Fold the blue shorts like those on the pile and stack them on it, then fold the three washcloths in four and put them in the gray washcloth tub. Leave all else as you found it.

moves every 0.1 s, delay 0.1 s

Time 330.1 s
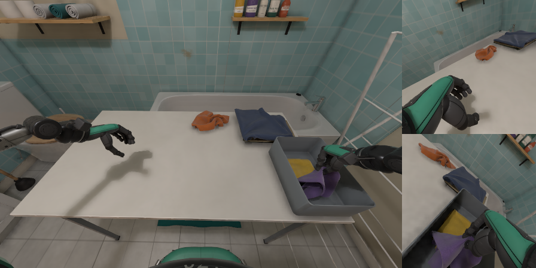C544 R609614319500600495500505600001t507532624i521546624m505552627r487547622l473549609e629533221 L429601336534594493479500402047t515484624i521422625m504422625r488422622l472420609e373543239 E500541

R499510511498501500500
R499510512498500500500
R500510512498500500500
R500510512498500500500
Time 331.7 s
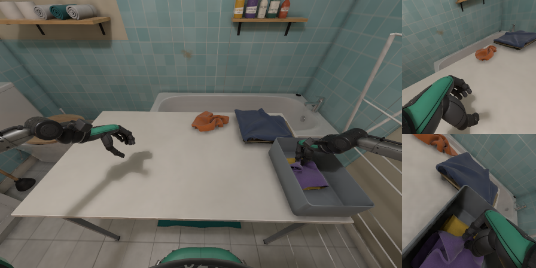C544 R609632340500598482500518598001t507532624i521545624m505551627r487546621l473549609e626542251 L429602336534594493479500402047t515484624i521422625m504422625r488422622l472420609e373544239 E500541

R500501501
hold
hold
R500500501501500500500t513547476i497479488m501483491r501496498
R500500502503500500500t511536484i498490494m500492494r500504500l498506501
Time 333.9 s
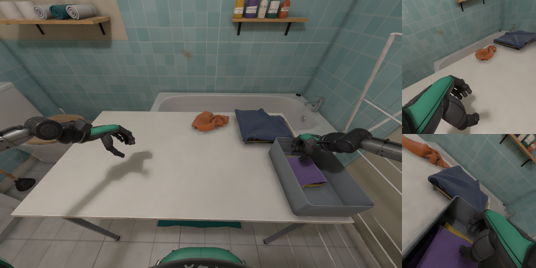C544 R609625346500600500500500600040t516519625i521574625m504575625r488574621l473577609e627541247 L429602336534594493479500402047t515484624i521422625m504422625r488422622l472420609e373544239 E500541

R500480496
R500480495
R500481492
R500482491
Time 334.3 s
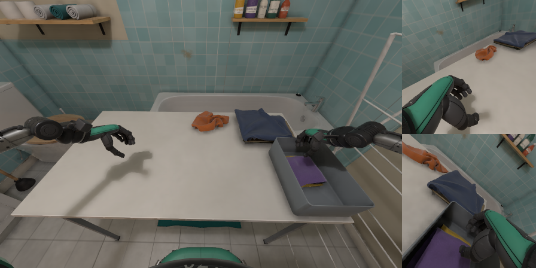C544 R609616344500600500500500600040t516519625i521574625m504575625r488574621l473577609e628539242 L429602336534594493479500402047t515484624i521422625m504422625r488422622l472420609e373544239 E500541

R499485491
R500489493
R500495496
hold
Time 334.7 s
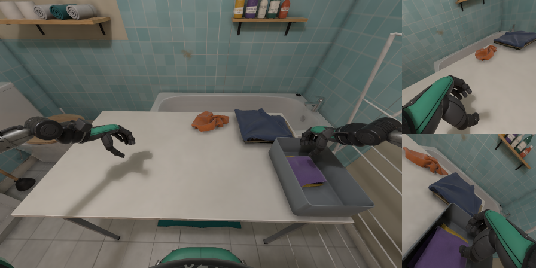C544 R609611341500600500500500600040t516519625i521574625m504575625r488574621l473577609e629538238 L429602336534594493479500402047t515484624i521422625m504422625r488422622l472420609e373544239 E500541

R500500500
hold
R500498500t499497500i500503500m500503500r500504500l500503500
R496490501500499500500l500504500
R490481502500498500500
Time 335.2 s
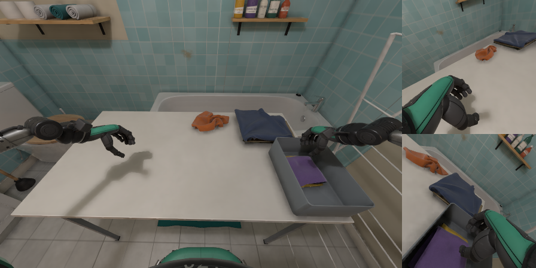C544 R609611341500600500500500600041t515519625i521575625m504575625r488575621l473577609e629538238 L429602336534594493479500402047t515484624i521422625m504422625r488422622l472420609e373544239 E500541

R482474504500498500500
R476473507500497500500t500499500
R471483511502497500500
R468494513504497500500
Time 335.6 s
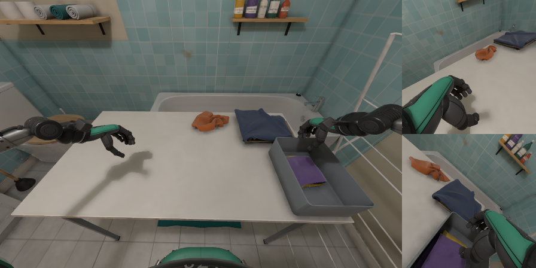C544 R600601343500600501496499600046t515516625i521577625m504577625r488578621l473580609e628537241 L429602336534594493479500402047t515484624i521422625m504422625r488422622l472420609e373544239 E500541

R465500515504497500500
R462500518504496501500
R460500520505496501500
R460499521505497500500e492502529
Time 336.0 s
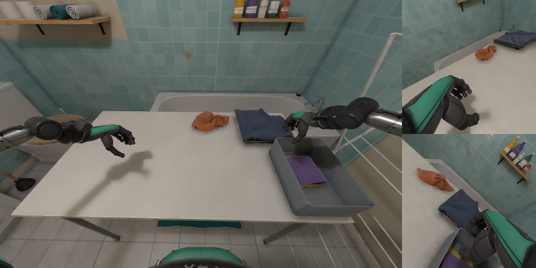C544 R585600351499600506491493599047t515516625i521577625m504578625r488578621l473580609e626540251 L429602336534594493479500402047t515484624i521422625m504422625r488422622l472420609e373544239 E500541

R460499521505497500500
R461499522505497501500
R462500521504497501500
R463501520504497501500
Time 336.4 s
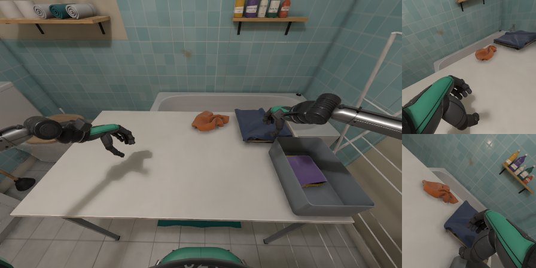C544 R570600359498599512487488598047t515516625i521577625m504578625r488578621l473580609e623540261 L429601336534594493479500402047t515484624i521422625m504422625r488422622l472420609e373543239 E500541

R464504519504498501500
R464506519504498501500
R464507520505498501500
R464509520505498501500
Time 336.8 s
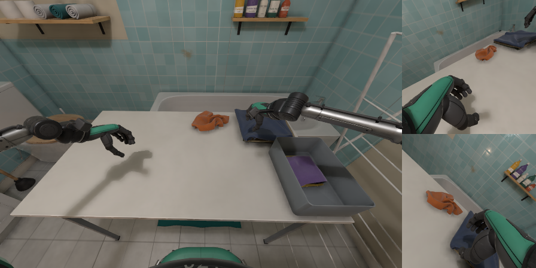C544 R552602369496598518483482597047t515516625i521577625m504578625r488578621l473580609e613545276 L429601336534594493479500402047t515484624i521422625m504422625r488422622l472420609e373543239 E500541

R465511520504498501500e476509525
R465513520504498500500e474507525
R465513520504498500500e473512522
R465515520504498501500e471514521
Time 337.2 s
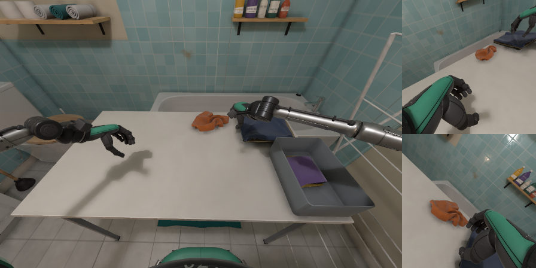C544 R537607378495597524480476595047t515516625i521577625m504578625r488578621l473580609e602549286 L429602336534594493479500402047t515484624i521422625m504422625r488422622l472420609e373544239 E500541

R466516521504498501500
R467517520504498501500
R473514516504498501500
R481510511
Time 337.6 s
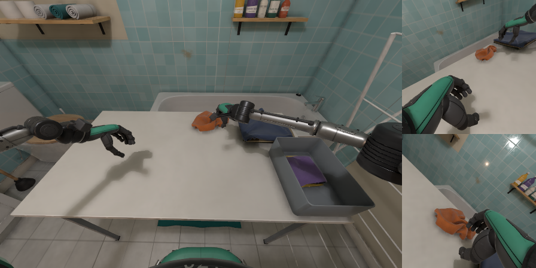C544 R523613386493596527478472593047t515516625i521577625m504578625r488578621l473580609e592554292 L429602336534594493479500402047t515484624i521422625m504422625r488422622l472420609e373543239 E500541

R491505506
R498502502501500500500
hold
hold
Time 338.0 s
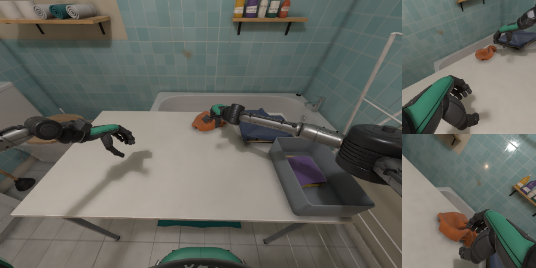C544 R518616389493595530477469592047t515516625i521577625m504578625r488578621l473580609e587556294 L429602336534594493479500402047t515484624i521422625m504422625r488422622l472420609e373543239 E500541

R497501504t500499500i500501500m500501500r500501500l500501500
R494503509501500500500
R491506513501501501500
R490508516502501501500
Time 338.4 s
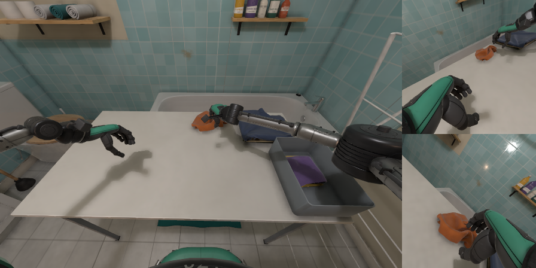C544 R517617391493595530477469592048t515515625i521578625m504578625r488579621l473581609e584557295 L429602336534594493479500402047t515484624i521422625m504422625r488422622l472420609e373543239 E500541

R490510517502501500500
R491512516502501500500
R491513514502501501500
R492513512502502501500
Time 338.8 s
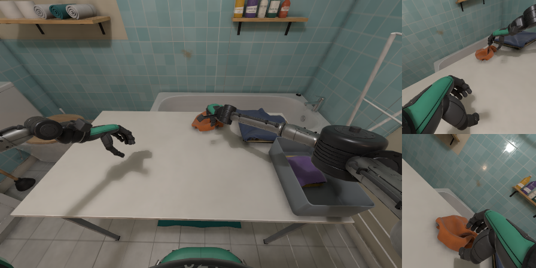C544 R513621398492594532478467592048t515515625i521578625m504578625r488579621l473581609e575560298 L429602336534594493479500402047t515484624i521422625m504422625r488422622l472420609e373543239 E500541

R494513511
R495515509502501500500
R496516508
R496517506
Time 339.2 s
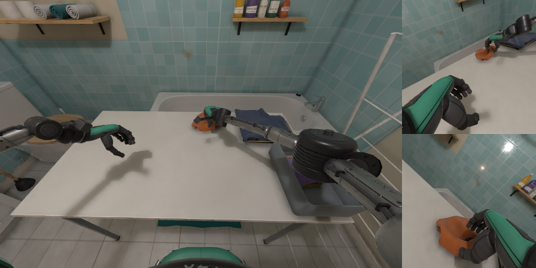C544 R510627403492594535480465591048t515515625i521578625m504578625r488579621l473581609e565563298 L429602336534594493479500402047t515484624i521422625m504422625r488422622l472420609e373543239 E500541

R497519506
R498520505
R498517503
R499512501
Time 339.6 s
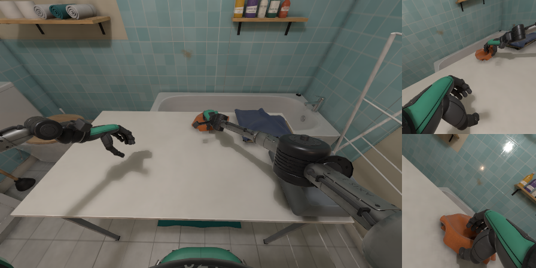C544 R509636406492593535480464591048t515515625i521578625m504578625r488579621l473581609e554567297 L429602336534594493479500402047t515484624i521422625m504422625r488422622l472420609e373543239 E500541

R500506501
hold
hold
hold
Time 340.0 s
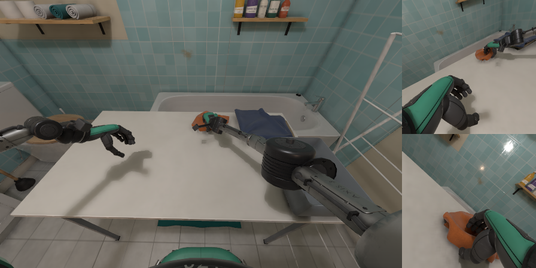C544 R508639406492593535480464591048t515515625i521578625m504578625r488579621l473581609e548568297 L429602336534594493479500402047t515484624i521422625m504422625r488422622l472420609e373543239 E500541

R501502497496501499500t500506500i500495500m500495500r500495500l500494500
R501504494493501499500
R501504494493500499500m500495500l500494500
R501504495495500499500t500505500i500496500m500495500r500496500l500494500
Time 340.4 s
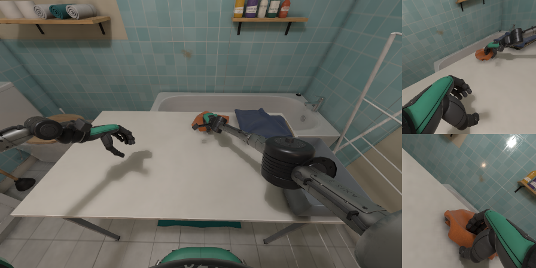C544 R509640405493595531481468593041t515519625i521574625m504575625r488575621l473577609e548567297 L429602336534594493479500402047t515484624i521422625m504422625r488422622l472420609e373543239 E500541

R500503496497500499500t500504500i500496500m500495500r500496500l500495500
R500503497498500499500t500503500i500496500m500495500r500496500l500495500
R500503499t501503500i500496500m500495500r500496500l500495500
Rt500503500i500496500m500495500r500496500l500495500
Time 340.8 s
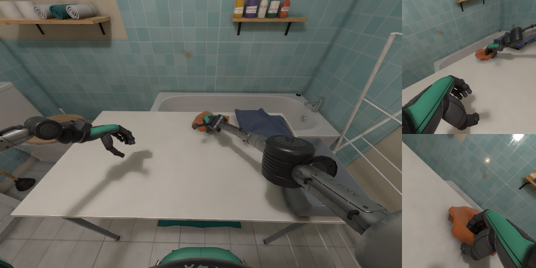C544 R509641403495596526481474595029t515526624i521570625m504569625r488571621l472570609e548567297 L429602336534594493479501402047t515484624i521422625m504422625r488422622l472420609e373543239 E500541

Ri500496500m500495500r500496500l500495500
Rt500503500i500496500m500495500r500496500l500495500
Rt500503500i500496500m500495500r500496500l500495500
Rt500503500i500496500m500495500r500496500l500496500
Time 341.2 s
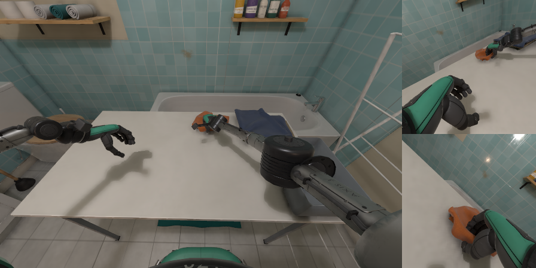C544 R509641403495597525480474595019t515530624i521564625m504562625r488565621l472563609e547567297 L429602336534594493479500402047t515484624i521422625m504422625r488422622l472420609e373543239 E500541

Rt500503500i500496500m500495500r500496500l500495500
Rt500503500i500496500m500495500r500496500l500495500
Rt500503500i500496500m500495500r500496500l500495500
Rt500503500i500496500m500495500r500496500l500495500
